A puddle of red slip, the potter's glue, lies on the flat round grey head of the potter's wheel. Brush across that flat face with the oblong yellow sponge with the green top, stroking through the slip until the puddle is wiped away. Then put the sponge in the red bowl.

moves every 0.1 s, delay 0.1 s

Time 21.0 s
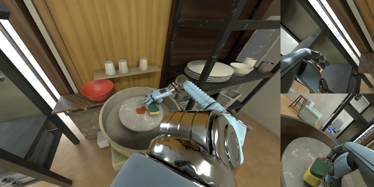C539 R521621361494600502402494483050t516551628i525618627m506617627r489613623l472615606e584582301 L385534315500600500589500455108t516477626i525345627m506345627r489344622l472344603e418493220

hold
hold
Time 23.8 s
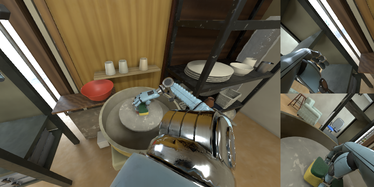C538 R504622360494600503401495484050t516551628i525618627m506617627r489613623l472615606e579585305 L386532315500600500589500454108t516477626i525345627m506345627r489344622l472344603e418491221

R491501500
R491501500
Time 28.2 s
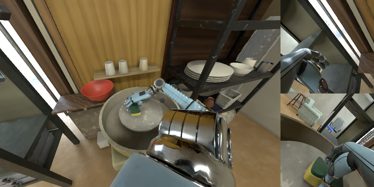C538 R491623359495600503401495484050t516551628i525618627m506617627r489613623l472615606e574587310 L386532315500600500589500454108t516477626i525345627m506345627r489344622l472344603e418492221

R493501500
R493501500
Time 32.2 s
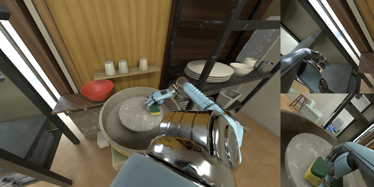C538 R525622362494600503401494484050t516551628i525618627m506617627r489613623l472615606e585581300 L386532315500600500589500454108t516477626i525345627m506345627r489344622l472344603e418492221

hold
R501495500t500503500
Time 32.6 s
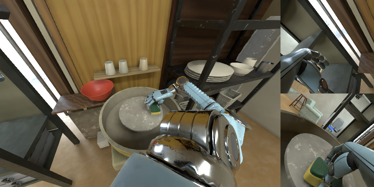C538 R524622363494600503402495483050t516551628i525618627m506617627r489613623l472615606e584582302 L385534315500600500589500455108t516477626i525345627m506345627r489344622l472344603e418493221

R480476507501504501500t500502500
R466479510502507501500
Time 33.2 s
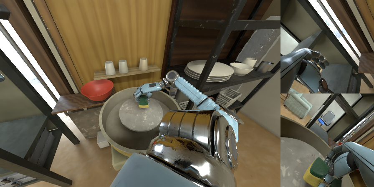C538 R499611370494599511400493502050t516551628i525618627m506617627r489613623l472615606e580582309 L385534315500600500589500455108t516477626i525345627m506345627r489344622l472344603e418493221

R447489513505512502500
R447489513505511502500
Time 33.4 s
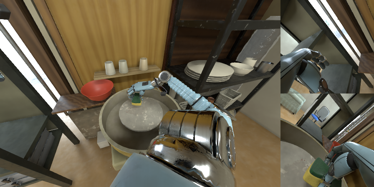C538 R487609373494599514401492511050t516551628i525618627m506617627r489613623l472615606e576583313 L385534315500600500589500455108t516477626i525345627m506345627r489344622l472344603e418493221

R446490514505511503500t500502500
R446492515504511502500
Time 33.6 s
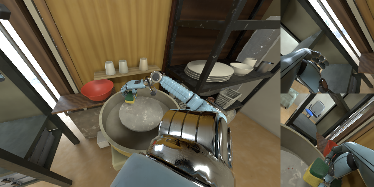C538 R476607376494598518402491518050t517551628i525618627m506617627r489613623l472615606e571583319 L385534315500600500589500455108t516477626i525345627m506345627r489344622l472344603e418493221

R447493516503511501500
R447495518502511501500
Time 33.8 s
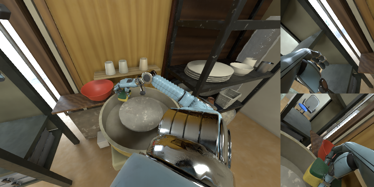C538 R464605380496598520404490526050t517551628i525618627m506617627r489613623l472615606e564583325 L385534315500600500589500455108t516477626i525345627m506345627r489344622l472344603e418493221

R447497519502511501500
R447498520502511500500
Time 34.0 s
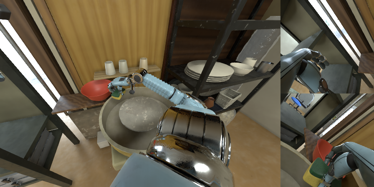C538 R453605384497598521407490534050t517551628i525618627m506617627r489613623l472615606e554584331 L385534315500600500589500455108t516477626i525345627m506345627r489344622l472344603e418493221

R447497520501511500500
R447497520501511500500
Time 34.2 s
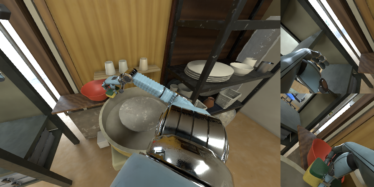C538 R441604388499598521410491542050t517551628i525618627m506617627r489613623l472615606e541585336 L385534315500600500589500455108t516477626i525345627m506345627r489344622l472344603e418493221

R447499519501510500500
R449501519502510500500
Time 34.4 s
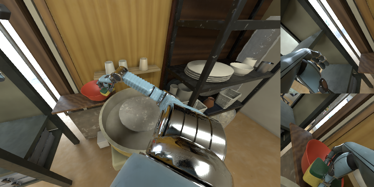C538 R430604393501598521413491549050t517551628i525618627m506617627r489613623l472615606e528585338 L385534315500600500589500455108t516477626i525345627m506345627r489344622l472344603e418493221

R452504518502509500500
R460515516501507500500
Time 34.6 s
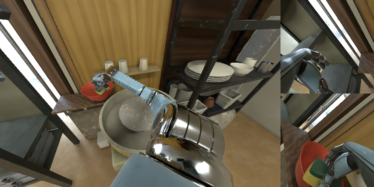C538 R419605397503598521417491555050t517551628i525618627m506617627r489613623l472615606e516585339 L385534315500600500589500455108t516477626i525345627m506345627r489344622l472344603e418493221

R469526514501505500500
R479535513
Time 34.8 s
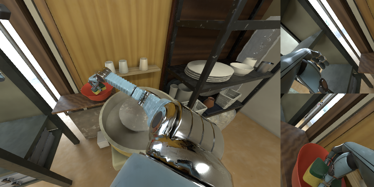C538 R413610400505598521419491558050t517551628i525618627m506617627r489613623l472615606e507586338 L385534315500600500589500455108t516477626i525345627m506345627r489344622l472344603e418493221

R486539513
R492536514 L500500499
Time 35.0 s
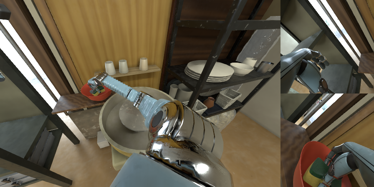C538 R409618403505598521419491558050t517551628i525618627m506617627r489613623l472615606e503587336 L385534315500600500589500455108t516477626i525345627m506345627r489344622l472344603e418493221

R495531515
R497527516
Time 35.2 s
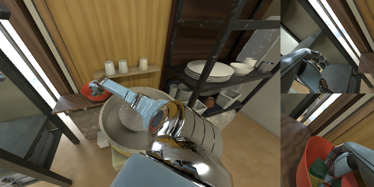C538 R408625407504598521419491558050t517551628i525618627m506617627r489613623l472615606e500587335 L385534315500600500589500455108t516477626i525345627m506345627r489344622l472344603e418493221

R498525517
R498523517
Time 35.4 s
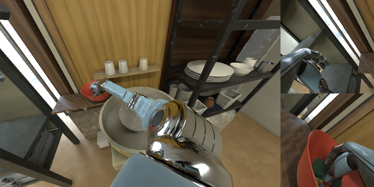C538 R407630410504598521419491558050t517551628i525618627m506617627r489613623l472615606e496586335 L385534315500600500589500455108t516477626i525345627m506345627r489344622l472344603e418493220

R499522516
R500517511
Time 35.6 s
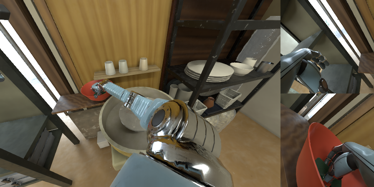C538 R407635414504598521419491558050t517551628i525618627m506617627r489613623l472615606e491583334 L385534314500600500589500455108t516477626i525345627m506345627r489344622l472344603e418493220

R500511506
R500505503
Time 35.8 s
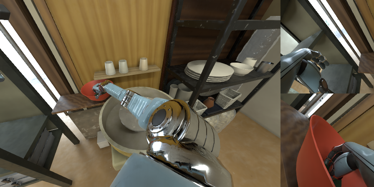C539 R407637416504598521419491558050t517551628i525618627m506617627r489613623l472615606e489582334 L385534314500600500589500455108t516477626i525345627m506345627r489344622l472344603e418493220

R500502501 L501499500
hold
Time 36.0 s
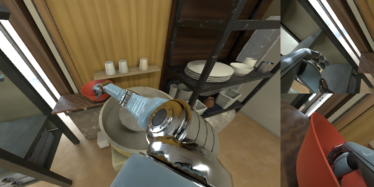C538 R407638416504598522419490558050t517551628i525618627m506617627r489613623l472615606e488581334 L385534315500600500589500455108t516477626i525345627m506345627r489344622l472344603e418493221

hold
hold
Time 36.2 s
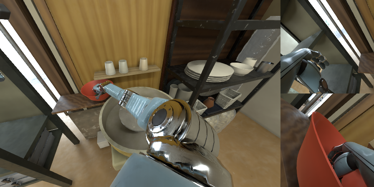C538 R407638416504597522419490558050t517551628i525618627m506617627r489613623l472615606e488581334 L385534315500600500589500455108t516477626i525345627m506345627r489344622l472344603e418493221

L500500499
hold
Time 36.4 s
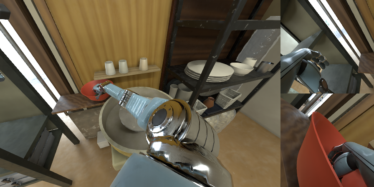C538 R406638416504597522419490558050t517551628i525618627m506617627r489613623l472615606e488581334 L385534315500600500589500455108t516477626i525345627m506345627r489344622l472344603e418493221

hold
hold
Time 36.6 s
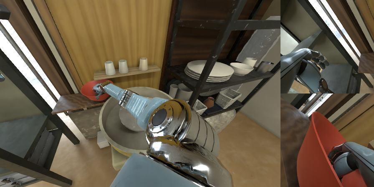C538 R407638416504597522419490558050t517551628i525618627m506617627r489613623l472615606e488581334 L385534315500600500589500455108t516477626i525345627m506345627r489344622l472344603e418493221

R501500499t500501500i499500500m500501500r500501500l500502501
Rt500495500i500509501m500510501r500512501l501511502
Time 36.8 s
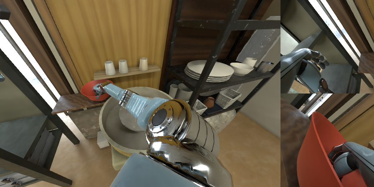C538 R407638416504597522419491558051t517551628i525618627m506618627r489613623l472615606e488581334 L385534315500600500589500455108t516477626i525345627m506345627r489344622l472344603e418493221

Rt500488499i500519500m500520500r500518501l501521502
R500500500t500488499i500520499m500520499r500518500l501522499
